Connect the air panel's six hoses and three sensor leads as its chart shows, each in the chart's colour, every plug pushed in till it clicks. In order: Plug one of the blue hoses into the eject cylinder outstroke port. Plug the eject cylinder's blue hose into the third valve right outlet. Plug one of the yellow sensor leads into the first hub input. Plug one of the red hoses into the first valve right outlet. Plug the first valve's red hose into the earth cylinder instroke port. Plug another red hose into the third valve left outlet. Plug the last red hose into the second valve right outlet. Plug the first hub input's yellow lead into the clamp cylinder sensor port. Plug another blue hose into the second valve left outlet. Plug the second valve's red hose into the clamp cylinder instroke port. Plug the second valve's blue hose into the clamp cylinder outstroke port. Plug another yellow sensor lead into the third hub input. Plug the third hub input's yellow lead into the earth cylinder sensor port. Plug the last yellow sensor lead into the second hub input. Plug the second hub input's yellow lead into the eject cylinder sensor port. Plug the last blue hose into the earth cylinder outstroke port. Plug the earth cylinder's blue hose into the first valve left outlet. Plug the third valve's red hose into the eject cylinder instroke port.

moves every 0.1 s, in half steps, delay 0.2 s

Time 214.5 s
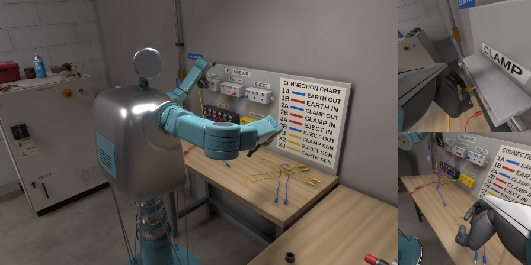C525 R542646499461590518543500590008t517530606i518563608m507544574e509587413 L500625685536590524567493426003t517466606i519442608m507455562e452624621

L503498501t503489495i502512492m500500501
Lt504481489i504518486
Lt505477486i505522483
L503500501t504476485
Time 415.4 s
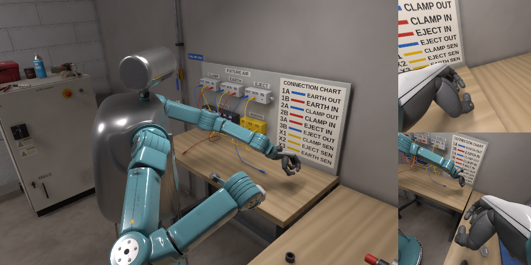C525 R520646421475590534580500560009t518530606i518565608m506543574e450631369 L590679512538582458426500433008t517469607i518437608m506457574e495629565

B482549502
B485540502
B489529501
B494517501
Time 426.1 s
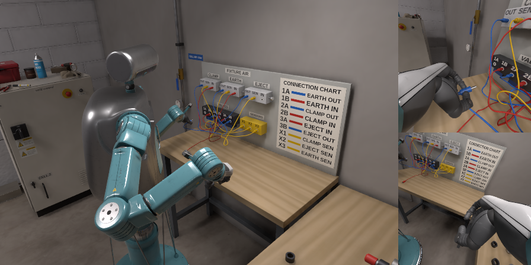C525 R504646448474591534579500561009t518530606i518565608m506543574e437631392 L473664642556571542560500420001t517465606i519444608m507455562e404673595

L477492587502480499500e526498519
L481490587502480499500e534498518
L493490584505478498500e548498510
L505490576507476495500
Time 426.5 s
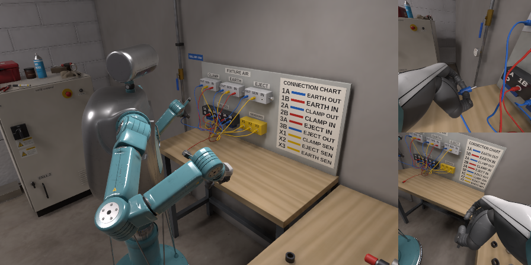C525 R504646448474590534579500561009t518530606i518565608m506543574e437631392 L468662661550571550571500430001t517465606i519444608m507455562e409673598

L520492570511474491500
L533490566515472489500
L544492561516472486500
L550492555514474487500
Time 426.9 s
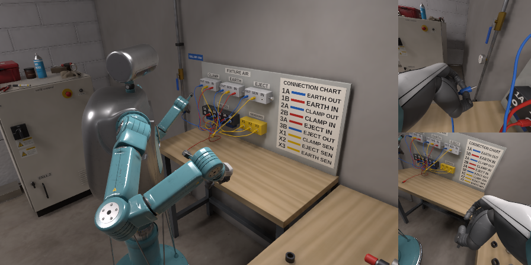C525 R504646448474591534579500561009t518530606i518565608m506543574e437631392 L469660677543566562582499443001t517465606i519444608m507455562e421671602

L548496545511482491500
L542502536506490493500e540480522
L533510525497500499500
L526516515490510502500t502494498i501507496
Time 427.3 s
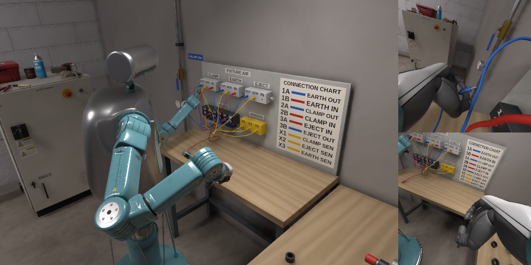C525 R504646448474591534579500561009t518530606i518565608m506543574e437631392 L479658688537557574590497457001t517465606i519444608m507455562e434667606

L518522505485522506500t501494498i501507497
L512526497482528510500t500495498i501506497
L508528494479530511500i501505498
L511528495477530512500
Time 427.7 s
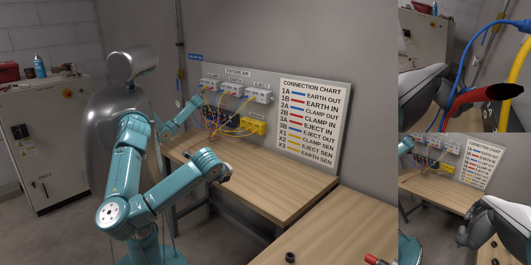C525 R504646448474591534579500561009t518530606i518565608m506543574e437631392 L484662691542563565586496449001t518466606i518444608m507455562e434666608

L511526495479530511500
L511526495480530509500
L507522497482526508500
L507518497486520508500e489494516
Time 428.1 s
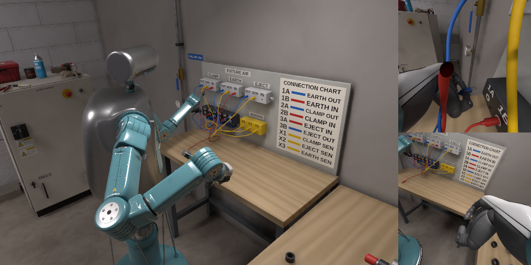C525 R504646448474591534579500561009t518530606i518565608m506543574e437631392 L487669689548576545574494433001t517466606i519444609m507455562e431666610

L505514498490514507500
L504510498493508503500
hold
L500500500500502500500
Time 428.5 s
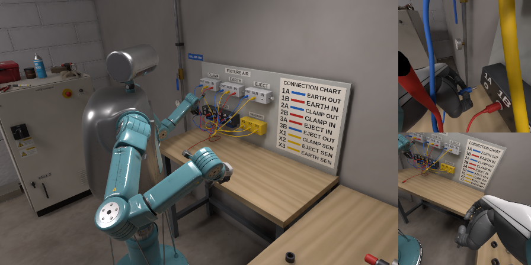C525 R504646448474591534579500561009t518530606i518565608m506543574e437631392 L488672688549582531565490424001t517466606i519444609m507455562e430665613

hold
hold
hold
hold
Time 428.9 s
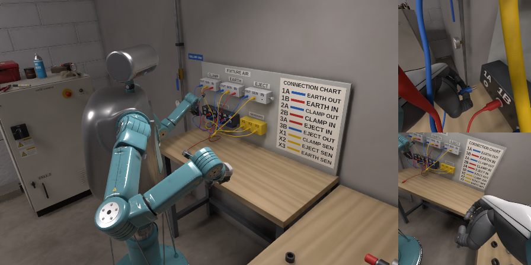C525 R504646448474591534579500561009t518530606i518565608m506543574e437631392 L488673688549582530564490424001t517466606i519444609m507455562e430665613

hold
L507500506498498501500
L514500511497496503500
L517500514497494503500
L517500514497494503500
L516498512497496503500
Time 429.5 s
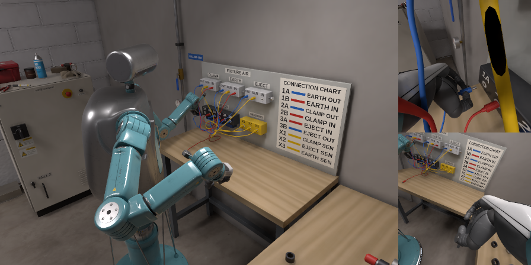C525 R504646448474591534579500561009t518530606i518565608m506543574e437631392 L490673689547583530565490425001t517466606i519444609m507455562e433663614

L513498510
L510500509
L508500508
L507498506498500501500
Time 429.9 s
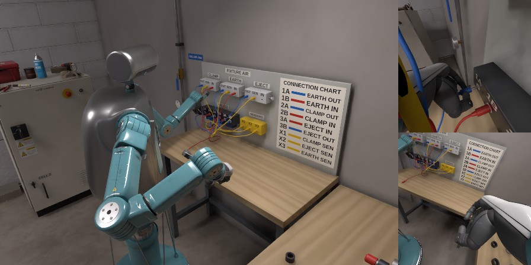C525 R504646448474591534579500561009t518530606i518565608m506543574e437631392 L493673692545584530567490427001t517466606i519444609m507455562e437660616

L506500504
L505500502498500501500
L503500503i501507496
Lt502493497
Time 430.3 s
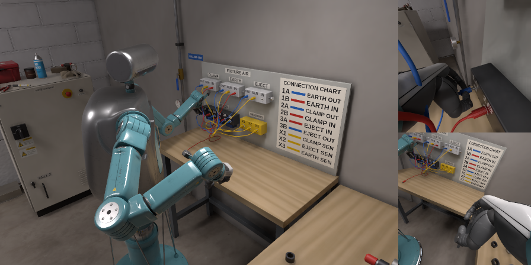C525 R504646448474591534579500561009t518530606i518565608m506543574e437631392 L494673693545585529567489427001t517466606i519444609m507455562e438659617

Lt502492496i502508495
Lt502491496i502509495
L503500501t503485492i503515491m500500501
L504498500t504477486i505522484
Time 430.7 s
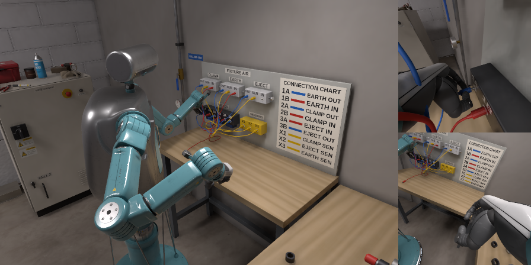C525 R504646448474591534579500561009t518530606i518565608m506543574e437631392 L494673693545585529568489427001t517466606i519444608m507455562e438659617

Lt504475484i505523482
Li506524481
L505500502t505475483
L508500503m500500499
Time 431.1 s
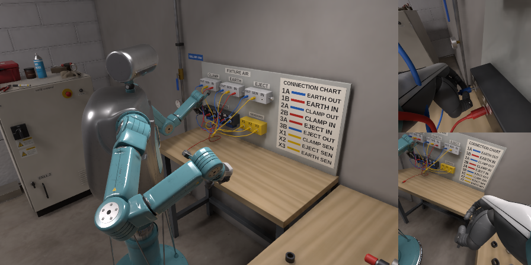C525 R504646448474591534579500561009t518530606i518565608m506543574e437631392 L494672693544585529568489427000t517465606i518444609m507455563e439659617

L513498505
L517498508
L515498509
L517498508
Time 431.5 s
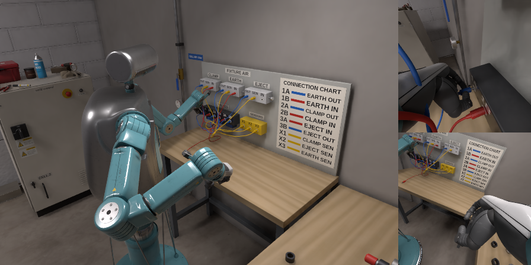C525 R504646448474591534579500561009t518530606i518565608m506543574e437631392 L495673693544585528568489427000t517464606i518443609m507455563e440658617

L520498511
L523496512
L520498511
hold
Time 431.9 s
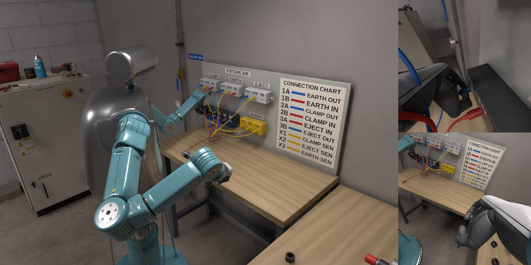C525 R504646448475591534579500561009t518530606i518565608m506543574e437631392 L496673694544585529568489428000t516464606i518443609m507455562e441657618

hold
hold
L511498504
L505498502
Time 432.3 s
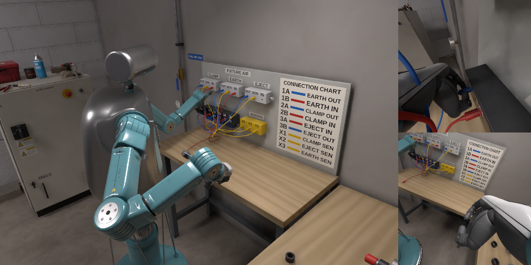C525 R504646448475591534579499561009t518530606i518565608m506543574e437631392 L496673694544585529568489428000t516464606i518443609m507455562e441657618

L500500500
L495502498
hold
Lt504477484i506523482
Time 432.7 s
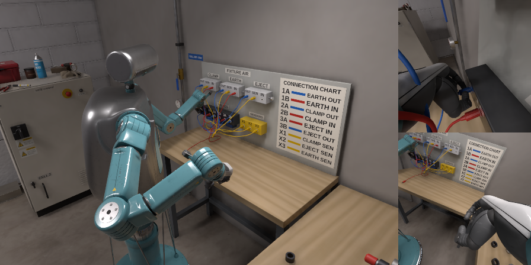C525 R504646448474591534579500561009t518530606i518565608m506543574e437631392 L496673694545585529568489427000t516464606i518443609m507455562e440658618

Lt503481487i505520485
L497500499t503479486i505521484
Lt504477484i506523482
L497500499t502487493i503513492
L500500500t499500500i500501500
Lt500501500i500499500
Lt500502500i500498500
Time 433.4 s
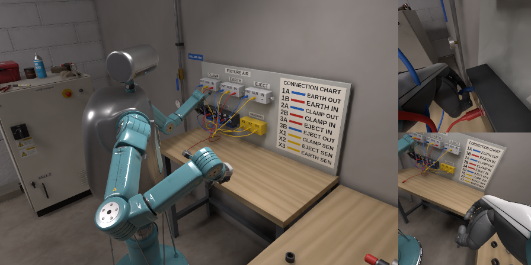C525 R504646448474591534579500561009t518530606i518565608m506543574e437631392 L496673694545585528567489427000t517465607i518444609m507455562e440658618

Lt501502499i500498499
Lt500503500i499498500
Lt500506500i499493499m500501504
Lt500503500i499495499m500501506
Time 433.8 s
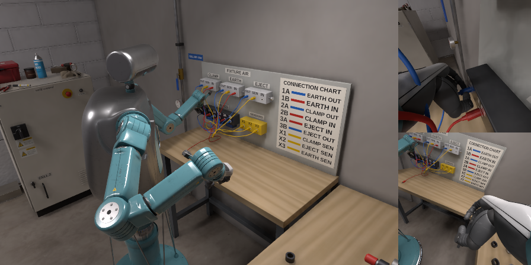C525 R504646448474591534579500561009t518530606i518565608m506543574e437631392 L496673694545585528567489427005t517468606i518441609m507455562e440658618

Lt501500500i500497499m500500507
Lm500500506
L499500498t500499500i500501500m500500506
L493498494503500501500
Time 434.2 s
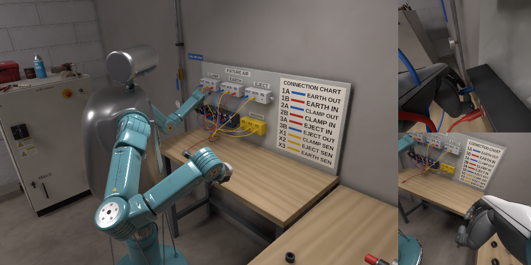C525 R504646448474591534579500561009t518530606i518565608m506543574e437631392 L496673694545585528567489427009t518470606i518436608m507456570e440658618

L486498489503500503500
L483498481503500503500
L478496475504500505500
L476494469507500506500
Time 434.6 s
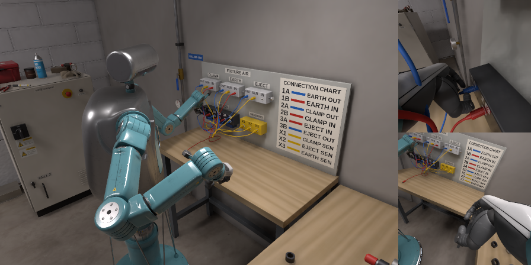C525 R504646448474591534579500561009t518530606i518565608m506543574e437631392 L494672692544585530568491427008t517469606i518437608m507456574e438660616

L474492466508500508500e468520488
L471492463508500509500
L465488459508500508500
L458486455506500504500
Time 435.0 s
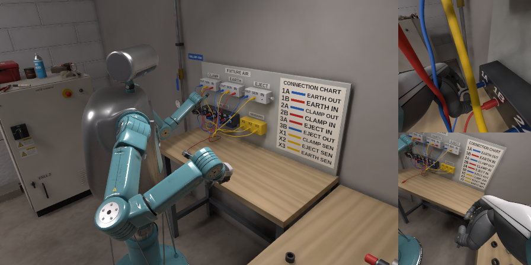C525 R504646448474591534579500561009t518530606i518565608m506543574e437631392 L488671685539585535568499426008t517469606i518437608m507456574e432664613

L451484454503500503500
L447482453
L448480455e483522457
L451482458e494520450
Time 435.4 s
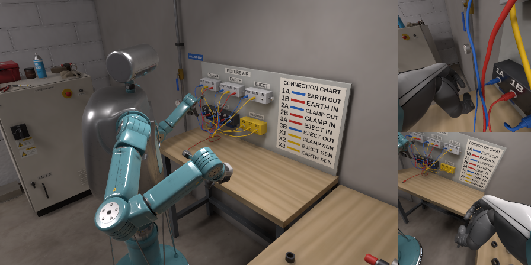C525 R504646448474591534579500561009t518530606i518565608m506543574e437631392 L478667676538585538568503426008t517469606i518437608m507456574e424668608

L462486469
L474492481
L487498490
hold
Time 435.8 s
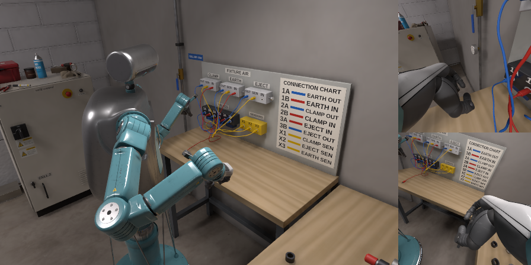C525 R504646448474591534579500561009t518530606i518565608m506543574e437631392 L469664669538585538568503426008t517469606i518437608m507456574e422671601

hold
hold
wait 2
L501500502498504501500
L501504502497510503500
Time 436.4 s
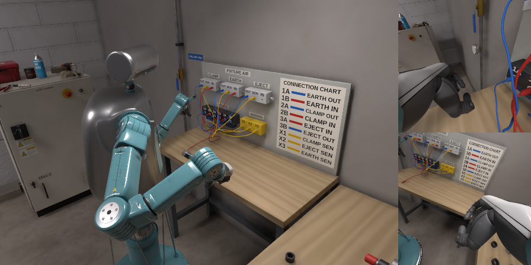C525 R504646448474591534579500561009t518530606i518565608m506543574e437631392 L469664668537585538568503426008t517469606i518437608m507456574e421672601

L502508504496516506500
L502512505495522509500e475498518
L504514505494530511500e467494525
L504516505492538512500e462492528
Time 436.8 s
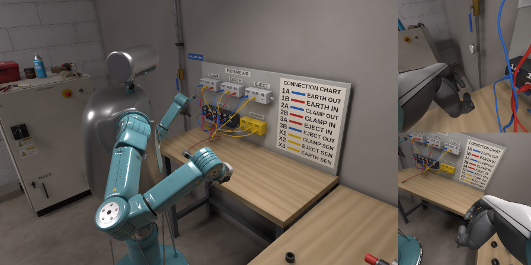C525 R504646448474591534579500561009t518530606i518565608m506543574e437631392 L469665669538587532561503421008t517469606i518437608m507456574e419671603

L505516502490544513500e459490527
L505514498491550515500e455488531
L504512494491556515500e450484535
L503510488489562516500e447480538
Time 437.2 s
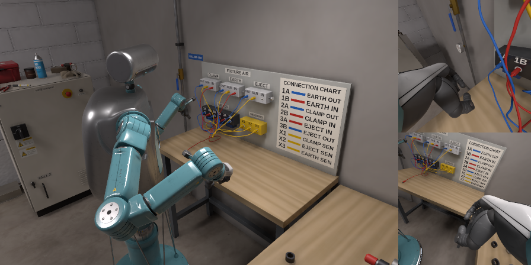C525 R504646448474591534579500561009t518530606i518565608m506543574e437631392 L471669669536592517536503407008t517469606i518437608m507456574e410669609

L503504481491566515500e447474538
L502500475493568514500e445470539
L501494467492572512500e446464541
L499488459491574510500e449460542
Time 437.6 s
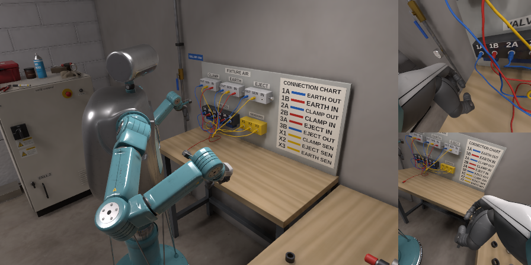C525 R504646448474591534579500561009t518530606i518565608m506543574e437631392 L471671665528596496491499400008t517469606i518437608m507456574e399664617

L499482452492576506500e452456541
L498478446491576504500e456454539
L496472441492574501500e460450537
L492466438491572500500e464448538
